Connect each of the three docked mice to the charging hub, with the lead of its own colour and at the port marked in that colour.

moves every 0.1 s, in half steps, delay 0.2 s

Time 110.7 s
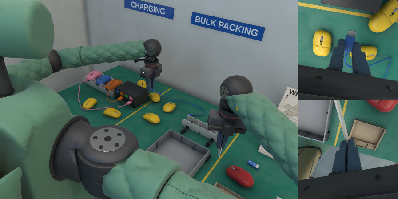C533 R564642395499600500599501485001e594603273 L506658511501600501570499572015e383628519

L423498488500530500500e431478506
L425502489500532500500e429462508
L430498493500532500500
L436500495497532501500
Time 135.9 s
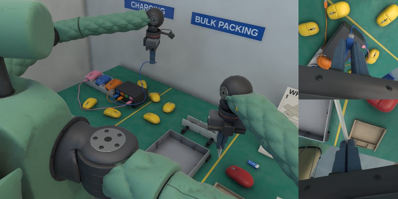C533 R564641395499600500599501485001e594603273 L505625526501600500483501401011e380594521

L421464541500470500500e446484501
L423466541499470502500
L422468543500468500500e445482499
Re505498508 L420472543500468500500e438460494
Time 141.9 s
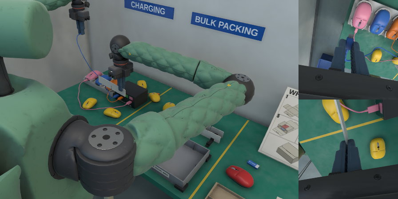C533 R469651495500600499566501575001e579609434 L409614583501600501583500444011e310588509

R448544547502494501500
R467556532
R487564517502498501500
R499556504
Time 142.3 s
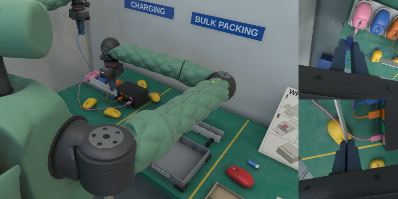C533 R459660505500600499563501578001e570614444 L409614583501600501583500444011e310588509

R500544500
R501520498
R501506498
hold
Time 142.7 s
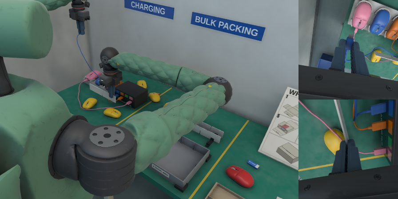C533 R459670506500600500562500578001e569619444 L409614583501600501583500444011e310588509

hold
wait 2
R503496497
R504496495
R504496495
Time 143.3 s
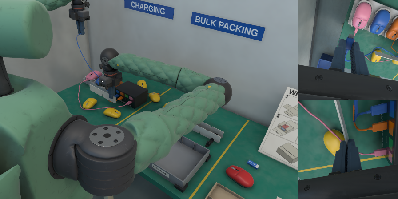C533 R459670506500600500562500578001e569619444 L409614583501600501583500445011e310588509

hold
hold
R501502498
R500508500
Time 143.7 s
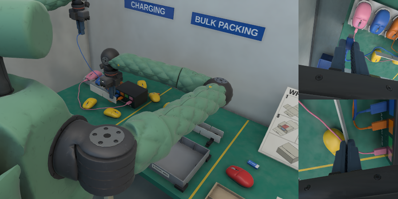C533 R459670506500600500562500578001e569619443 L409614583501600501583500444011e310588509

R501518503498500499500
R501524503
R501526503
R502526501
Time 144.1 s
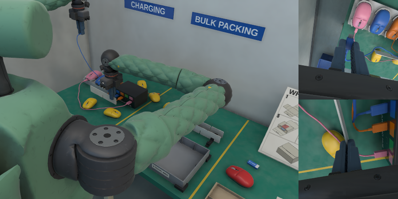C533 R459673507500600499562501578001e569621444 L409614583501600501583500445011e310588509

R502526501
R502526501
R502520501
R501512498
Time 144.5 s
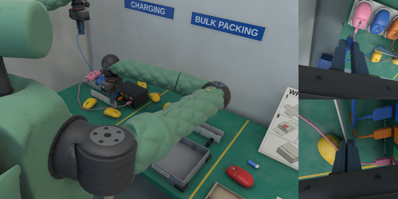C533 R459679507500600499562501578001e569623443 L409614583501600501583500444011e310588509

R501504498
hold
hold
R501498496
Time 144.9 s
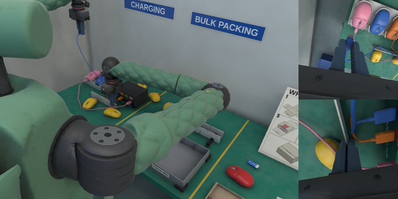C533 R459681507500600499562501578001e568625443 L409614583501600501583500444011e310588509

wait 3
R501498498
hold
R501500498
hold
R501500498
hold
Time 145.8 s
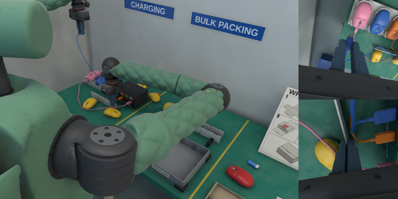C533 R460682507500600499562501578001e569625443 L409614583501600501583500444011e310588509

R500500496
hold
R501500496
R501496498
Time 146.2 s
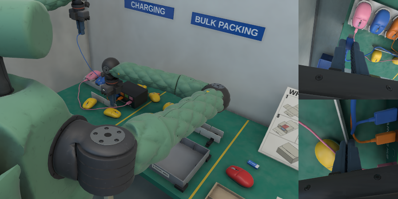C533 R459682507500600499562501578001e569625443 L409614583501600501583500444011e310588509

R501496498
hold
hold
hold
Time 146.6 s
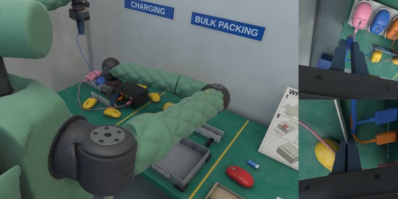C533 R459682507500600499562501578001e568625443 L409614583501600501583500444011e310588509

hold
L492496482
L481496465
L470496450
R501496496501498498500 L465496440
L463496428e453508476
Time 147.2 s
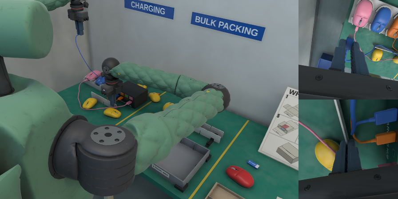C533 R459682507500600499562501578001e568625443 L407614580501600501583500445011e307589508

R501498498500500500500 L463496422
L463496418
L465498416
L468498415
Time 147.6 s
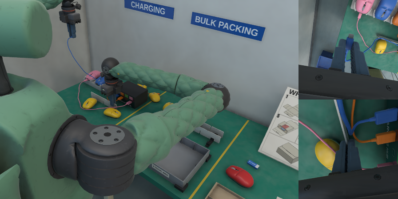C533 R459682507501600499562500579001e568625443 L399614565501600501583500444011e292590500

L470498414e458506469
L472500415
L475502412
L481508414497498501500
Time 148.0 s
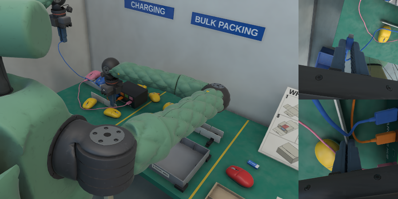C533 R459682507500600499562501578001e568625443 L392615550501600501583500445011e283592494

L485516413
L489522415e471508474
L493526416
L497530418
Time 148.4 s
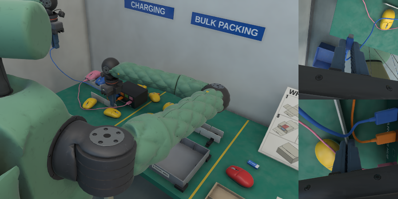C533 R459682507500600499562501578001e568626443 L387618530500600501584500445011e273594485

L502536422
L504546427
L506552432
L516560452500502500500
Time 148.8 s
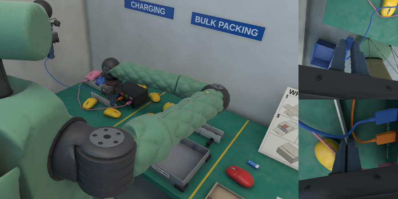C533 R459682507500600499562501578001e568626443 L387625514500600501584500445011e268597480

L525570473500504500500e511518515
L535574498
L542574514500504500500
L544574525
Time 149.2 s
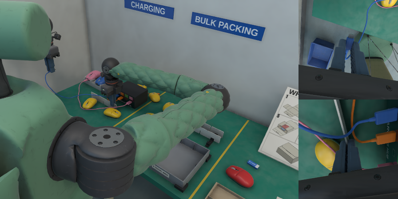C533 R459682507500600499562501578001e568625443 L389637506500600500583500444011e268599481

L543564533501504498500e540522536
L544560538
L547556541503504499500
L549550546
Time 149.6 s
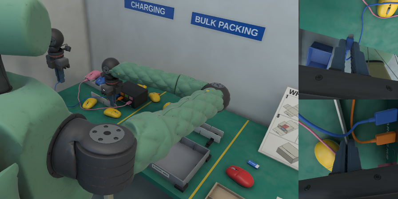C533 R459682507501600499562501578001e568625443 L399654512500600500581499442011e277604489

L550548549502504501500
L549544551e557518543
L551540553
L551534558501502498500
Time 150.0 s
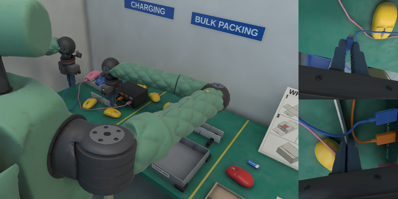C533 R459682507501600499562500578001e568625443 L408664521500600500580500440011e284608495

L553530558
L551524558502502501500e563516536
L548518554502502501500
L538512542
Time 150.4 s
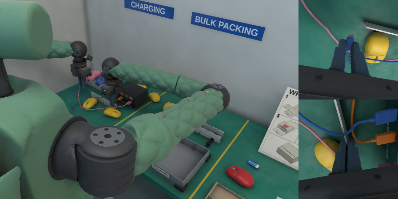C533 R459682507501600499562501578001e568626443 L418672533501600500579499439011e295611503

L527510529
L515500516
hold
hold
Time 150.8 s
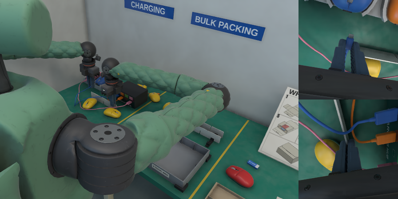C533 R459682507501600499562501578001e568625443 L426676543500600500579500438011e305613508

L500496496500502500500
hold
hold
hold
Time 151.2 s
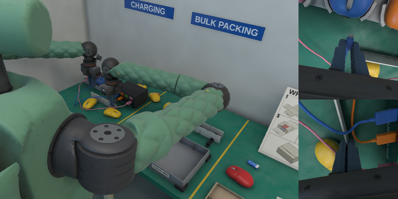C533 R459682507501600499562500578001e568625443 L426676543500600500578500438011e305613508

hold
L503496497e511498506
hold
hold
hold
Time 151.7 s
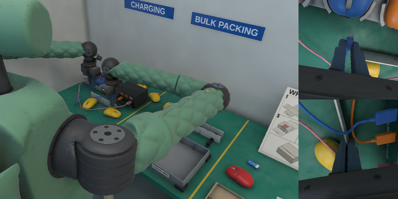C533 R459682507501600499562501578001e568625443 L427676543500600500578500438011e306612508

hold
hold
L502498501
L500500504
L500504511
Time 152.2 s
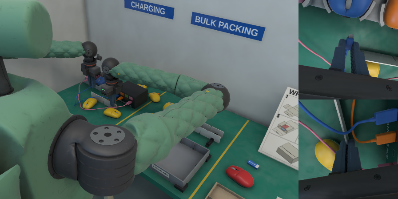C533 R459682507501600499562501578001e568625443 L427676544500600500578500438011e306612508

L499506515
L500508517
L502508518503498499500
L501506513
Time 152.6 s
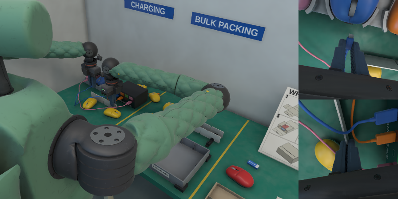C533 R459682507501600499562501578001e568625443 L426678547500600500578500438011e306613509

L501502509
hold
hold
hold
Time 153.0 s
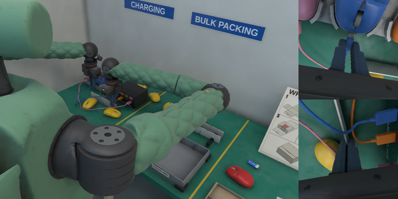C533 R459682507501600499562501578001e568625443 L427679549501600501579500438011e307613509

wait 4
L503496499
hold
L503498499
L503498499
L503496499
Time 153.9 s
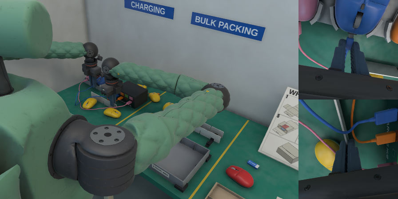C533 R459682507501600499562501578001e568625443 L427679550501600501579500438011e307614509

L502496501
L502496501
hold
L503496499500500500500
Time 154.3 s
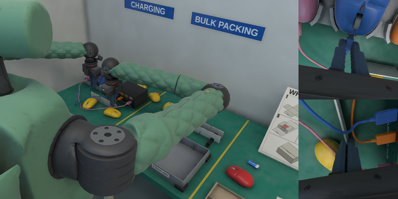C533 R459682507501600499562501578001e568625443 L427679550501600501579500438011e307614509

L504496501
hold
hold
hold
L504496501
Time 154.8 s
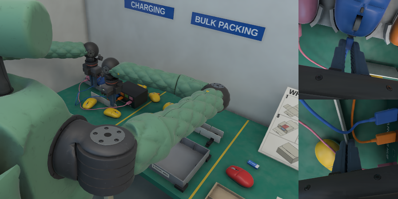C533 R459682507501600499562501578001e568625443 L427679550500600500579500438011e308614509

hold
L504496501
L504496501
L506496502
hold
L501496498
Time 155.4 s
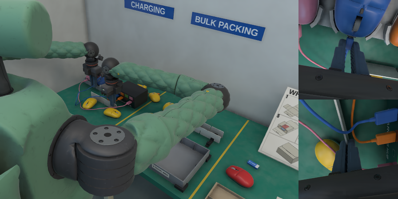C533 R459682507501600499562501578001e568625443 L427679550500600500579500438011e308614510

hold
hold
L501496496500500500500
hold
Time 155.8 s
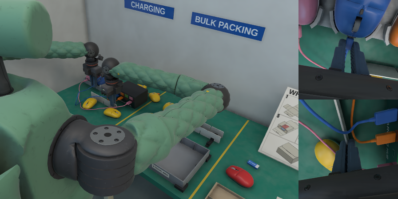C533 R460682507501600499562501578001e568625443 L427679551501600500579500438011e308614509

hold
L501496498
hold
L503496499
hold
hold
L504496501
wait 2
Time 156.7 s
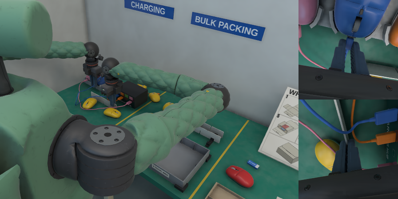C533 R459682507501600499562500578001e568625443 L428679550500600500579500438011e308614510

L504496501503500499500
L506496502
L505496504
hold
L505496504
hold
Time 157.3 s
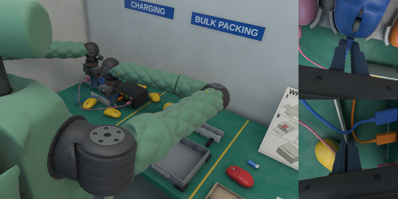C533 R459682507501600499562500578001e568625443 L428679551500600500579500438011e309614510

L506496502
L506496502
L505498504
hold
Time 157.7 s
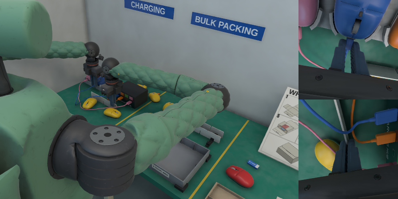C533 R459682507501600499562501578001e568625443 L428679551500600500579500438011e309614510

L505496504
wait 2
L507498505
hold
L509498505
L508498507
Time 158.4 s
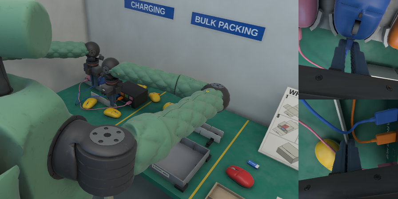C533 R459682507501600499562500579001e568625443 L428679551500600500579500438011e310614510

L501498498500500500500
L501498498503500499500
hold
hold
hold
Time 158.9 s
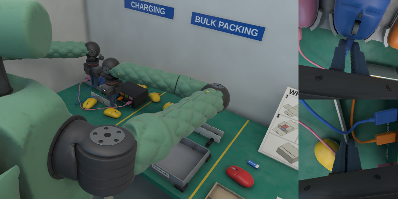C533 R460682507501600499562501578001e568625443 L428679551500600500578500438011e309614510

hold
L503498499501500498500
hold
L501496496
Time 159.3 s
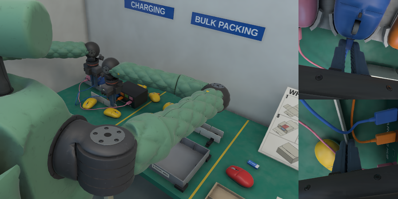C533 R459682507501600499562501578001e568625443 L428679551500600500578500438011e309614510

hold
L500496496
hold
hold
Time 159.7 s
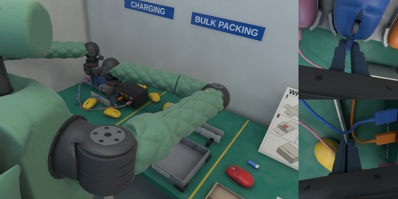C533 R460682507501600499562501578001e568625443 L428679551501600500578500438011e309614510

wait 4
L500498496
hold
hold
hold
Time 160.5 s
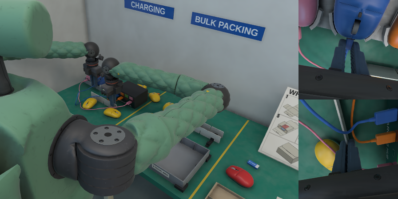C533 R459682507501600499562501578001e568625443 L428679551501600501579500438011e308614509

hold
hold
hold
L500496496500500500514
L500496496500500500507
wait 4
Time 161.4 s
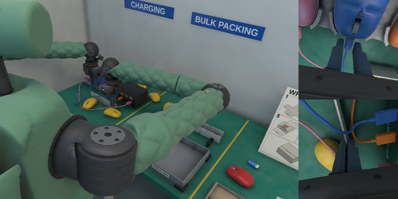C533 R459682507501600499562500578001e568625443 L428679551501600501579499438018e308614509

L500480496499500502500
L498458493
L502432494499504502500
L509422499499510502504
Re495508502 L526416516500518500500e538468518
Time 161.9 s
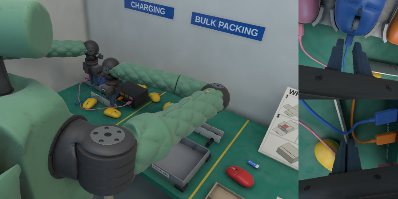C533 R459682507501600499562501578001e568625443 L427674550500600500578500438018e308612509

L544422531500524500500
L561440542500528500500
L569464543500532500500
L582482537500534500500
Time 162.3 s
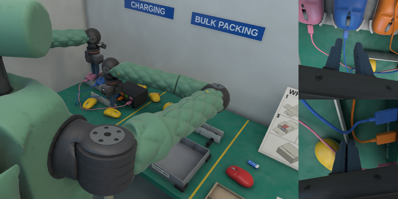C533 R459682507501600499562500578001e568625443 L432660554500600500571500429022e313606512

L592494528502536501500e604500530
L597502519502534501503
L600500512502532501500
L600504506500532500497
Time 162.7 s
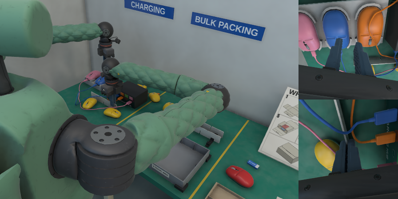C533 R459682507501600499562501578001e568625443 L451656563500600499549500413022e335604519

L600502501501530498500e607508517
L598502494501528498500
L600502488503530499500
L601506482502530501500e607510504
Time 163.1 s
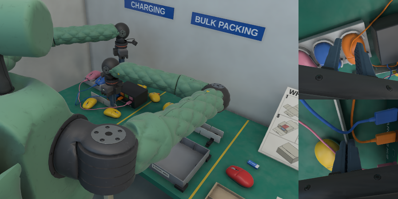C533 R459682507501600499562501579001e568625443 L471657564500600499529499404020e355604522

L600508478500532500500
L596512472501528498500
L592520464501524498500e596520493
L585530461503518499500
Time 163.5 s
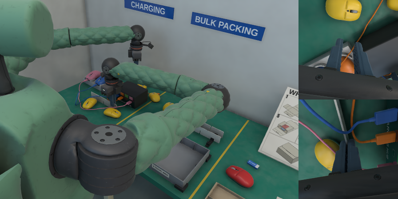C533 R460682507501600499562501579001e568625444 L489658562499600499510499401020e369605522

L582538458502514501500
L570542460500510500500
L562538459501510498500e569528487
Re497502501 L547534466501508498500
